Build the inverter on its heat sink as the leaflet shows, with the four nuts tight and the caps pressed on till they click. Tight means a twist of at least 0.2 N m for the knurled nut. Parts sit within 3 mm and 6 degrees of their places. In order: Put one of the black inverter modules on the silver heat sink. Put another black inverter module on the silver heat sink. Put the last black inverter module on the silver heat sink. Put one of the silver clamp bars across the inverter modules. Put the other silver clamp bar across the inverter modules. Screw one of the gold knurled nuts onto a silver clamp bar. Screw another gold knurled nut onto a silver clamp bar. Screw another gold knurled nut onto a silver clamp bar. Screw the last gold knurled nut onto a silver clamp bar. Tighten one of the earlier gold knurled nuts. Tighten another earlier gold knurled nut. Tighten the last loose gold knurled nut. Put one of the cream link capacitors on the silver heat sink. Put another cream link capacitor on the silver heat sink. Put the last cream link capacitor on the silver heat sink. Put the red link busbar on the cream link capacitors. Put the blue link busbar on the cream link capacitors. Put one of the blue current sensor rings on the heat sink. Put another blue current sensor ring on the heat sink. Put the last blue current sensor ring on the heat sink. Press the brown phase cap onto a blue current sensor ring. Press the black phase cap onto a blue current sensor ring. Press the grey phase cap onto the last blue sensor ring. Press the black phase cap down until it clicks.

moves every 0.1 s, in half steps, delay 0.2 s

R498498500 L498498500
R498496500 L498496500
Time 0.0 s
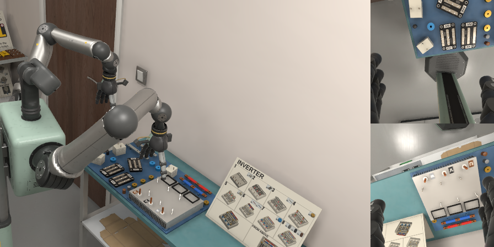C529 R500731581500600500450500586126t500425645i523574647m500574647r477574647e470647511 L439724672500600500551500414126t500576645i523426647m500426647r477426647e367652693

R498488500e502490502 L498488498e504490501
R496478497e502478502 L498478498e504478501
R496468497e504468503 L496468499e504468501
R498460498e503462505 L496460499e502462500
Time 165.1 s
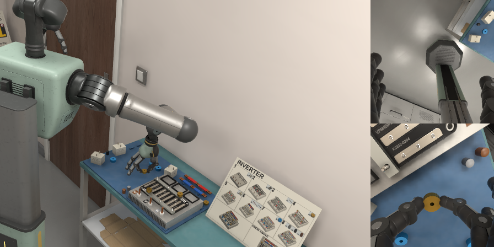C529 R491781642490599497408490463017t500481644i523579644m500516646r477577645e525685579 L368670701499600500594500467126t500576645i523426647m500426647r477426647e300598670

R543484419500414502500
R544486415500410500500
R543488417500410500500
R544492415500410500500
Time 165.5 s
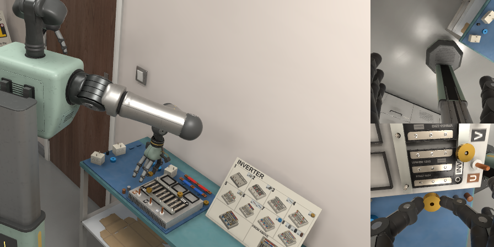C529 R500776626493599492444490418017t500481644i523579644m500516646r477577645e527675567 L368670701499600500594500467126t500576645i523426647m500426647r477426647e300598670

R546494415500410500500
R544498415500410500500
R544500415500408502500
R543502417500410502500
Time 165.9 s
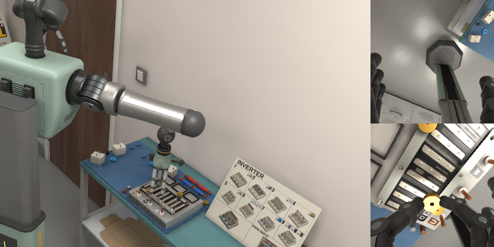C529 R511775608501599490508490401017t500481644i523579644m500516646r477577645e525663553 L368670701499600500594500467126t500576645i523426647m500426647r477426647e300598671

R543502419500414500500
R534506433500430500500e481456462
R525508448500444500500e485472472
R514508470502466500500
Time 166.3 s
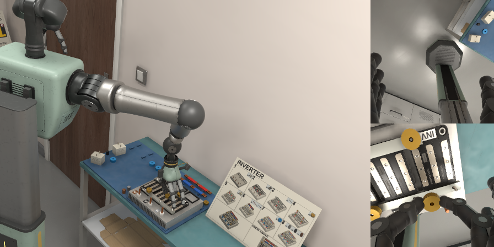C529 R521776590507599492567489426017t500481644i523579644m500516646r477577645e521650543 L368670701499600500594500467126t500576645i523426647m500426647r477426647e300598671

R506508483500484500500
hold
R498500500
hold
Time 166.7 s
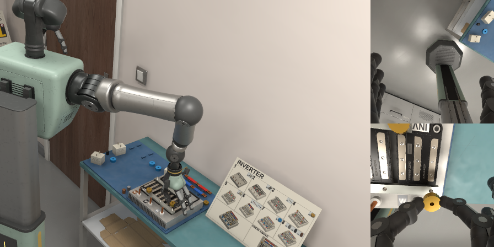C529 R524779584508599494582490443017t500481644i523579644m500516646r477577645e520648542 L368670701499600500594500467126t500576645i523426647m500426647r477426647e300598671

hold
R496500497
R498504498
R498506498
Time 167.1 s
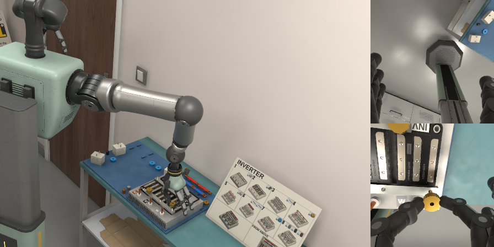C529 R524779584508599494581490443017t500481644i523579644m500516646r477577645e520648542 L368670701499600500594500467126t500576645i523426647m500426647r477426647e300598671

R498508498
R498510498
R498510500
R498506500
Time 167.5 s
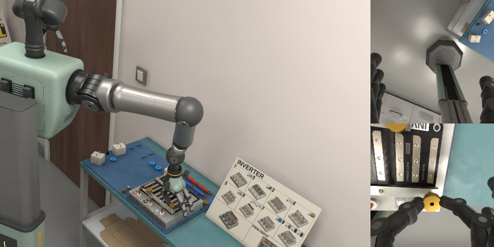C529 R524781584508599493581490443017t500481644i523579644m500516646r477577645e521650543 L368670701499600500594500467126t500576645i523426647m500426647r477426647e300598671

hold
hold
hold
R496502499
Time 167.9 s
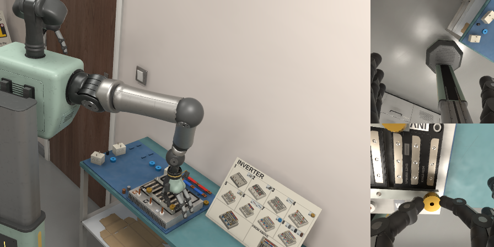C529 R525782584508599494581490443017t500481644i523579644m500516646r477577645e521650543 L368670701499600500594500467126t500576645i523426647m500426647r477426647e300598671

R496508499
R498508498
R498502500500506500500
R498500500500544498500
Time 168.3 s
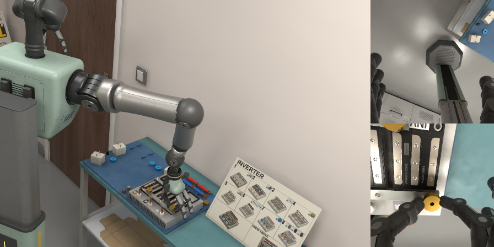C529 R525784584508599493582490443017t500482644i523579644m500516646r477577645e521651544 L368670701499600500594500467126t500576645i523426647m500426647r477426647e300598671

R498500500500584498500
R498500500500602498500
R498500500500606498500
R498500498500606500500
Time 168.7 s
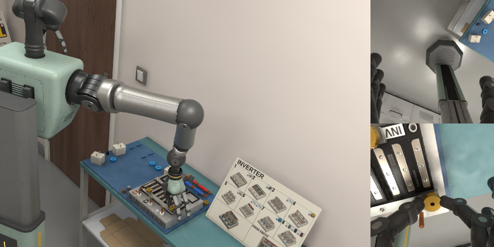C529 R525784584504599490542490410017t500482644i523579644m500517646r477577645e522653545 L368670701499600500594500467126t500576645i523426647m500426647r477426647e300598671

R498500498500606500500
R496500497500606498500
R496500497500606498500
R496500497500606500500
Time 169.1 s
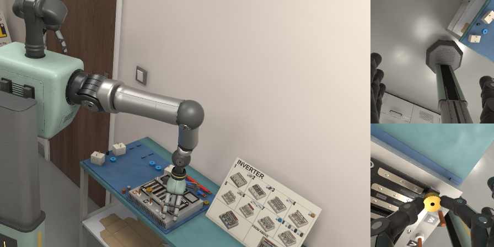C529 R525784584496600491463490407017t500482644i523579644m500516646r477577645e522653545 L368670701499600500594500467126t500576645i523426647m500426647r477426647e300598671

R496500497500604500500e496504491
R496500497500606500500
R495500497500606500500
R495500497500604500500
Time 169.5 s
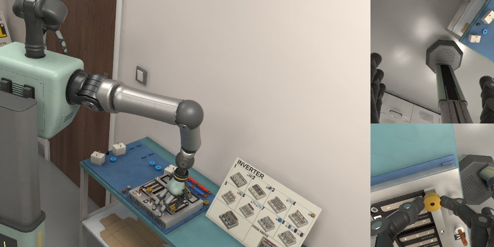C529 R525784584491599497408490463017t500482644i523579644m500516646r477577645e521652542 L368670701499600500594500467126t500576645i523426647m500426647r477426647e300598671

R494500499500606500500
R494500499500606500500
R494500499500606500500e493496486
R494500499500604500500
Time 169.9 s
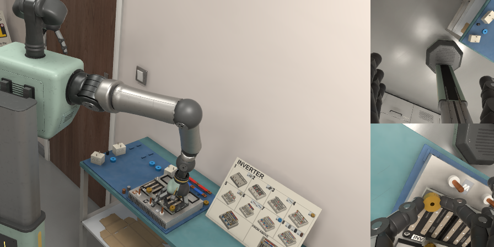C529 R525784584491599504409490541017t500482644i523579644m500516646r477577645e519649540 L368670701499600500594500467126t500576645i523426647m500426647r477426647e300598671

R494500501500606498500
R494500501500606498500
R494500501502606500500e493506486
R494500501502604500500
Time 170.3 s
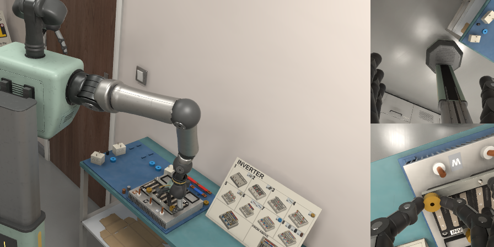C529 R525784584497600509466490594017t500482644i523579644m500516646r477577645e518648537 L368670701499600500594500467126t500576645i523426647m500426647r477426647e300598671

R494498501500606498500
R496500501500606498500
R496500501500606498500
R496498501500606498500
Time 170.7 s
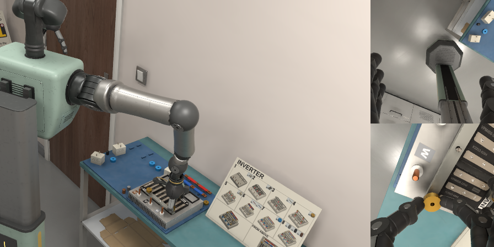C529 R525784584505599509543490590017t500482644i523579644m500516646r477577645e517649535 L368670701499600500594500467126t500576645i523426647m500426647r477426647e300598671

R496500501500600498500e504516503
R496500501502562500500
R498498502502520500500
hold
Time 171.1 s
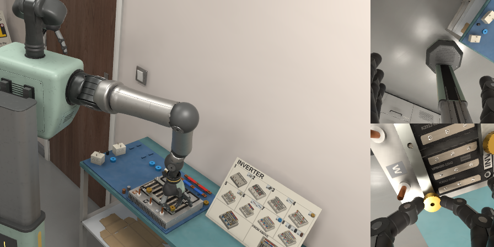C529 R524784584509599504589490544017t500482644i523579644m500517646r477577645e517651535 L368670701499600500594500467126t500576645i523426647m500426647r477426647e300598671

hold
Rt500518493i500499501m500471486
R498500502500492500500t500506498i500499500m500490497
R498500500500454500500t500499500i500500499m500500501
R498498500500414500500i500501500m500501500
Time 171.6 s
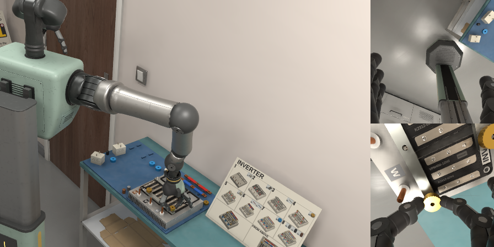C529 R524784584509599504590490543017t500481644i523579645m500517646r477577645e517651535 L368670701499600500594500467126t500576645i523426647m500426647r477426647e300598671

R500498498500396500500i500501500
R500500498500396500500t500499500m500500499
R502498498500396500500t500499500m500501500e500498500
R502498498500394500500m500502500
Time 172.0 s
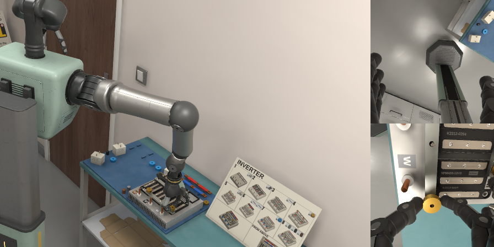C529 R524784584505599509547490588022t500479644i523579644m500518647r477577645e517649535 L368670701499600500594500467126t500576645i523426647m500426647r477426647e300598671

R500498498502396502500t500500499
R498498498500396502500m500501500
R498498500500394500500
R498498500500392500500
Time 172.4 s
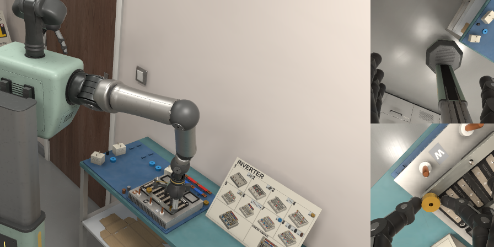C529 R525784584497599510470489595025t500478644i523579645m500520646r477577645e518649537 L368670701499600500594500467126t500576645i523426647m500426647r477426647e300598671

R496498499500394500500
R498498500500396500500e508512512
R498498500500396502500t500501500
R498498500500396502500
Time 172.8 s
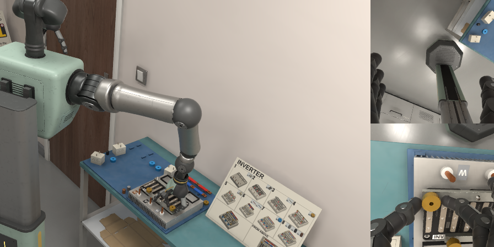C529 R524784584491599505410490543025t500477644i523579645m500520646r477577645e519650540 L368670701499600500594500467126t500576645i523426647m500426647r477426647e300598671

R496500497500394500500
R498500500500394500500
R498498502500394500500i500507497m500501500r500507497
R496496499500394500500t500500501
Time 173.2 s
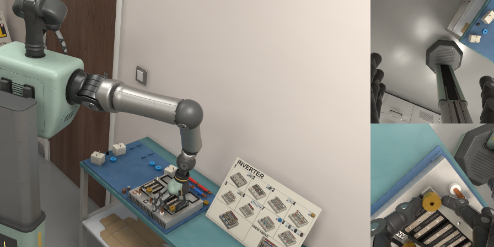C529 R525784584490599497407489466024t500478644i523579645m500520646r477577645e521652543 L368670701499600500594500467126t500576645i523426647m500426647r477426647e300598671

R496498499500394500500i500509495m500501500r500510495
R496498499500396500500t500499501i500511493m500501500r500513492
R496498499500398500500i500511493r500512492e502508502
R498498500500396500500i500511492m500501500r500511492
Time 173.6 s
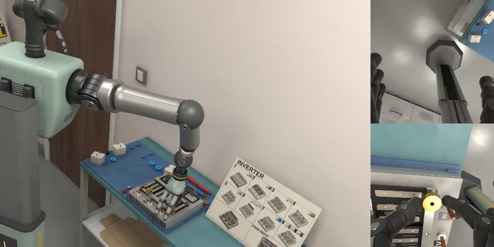C529 R525784584496599490461490409025t500478644i523587641m500521646r477586641e522653545 L368670701499600500594500467126t500576645i523426647m500426647r477426647e300598671

R498498500500394502500t500499500i500508494r500508493
R496498497500396502500r500506495
R496498497500394500500i500504497r500504497
R498498498500402500500t500501500m500498500r500503498
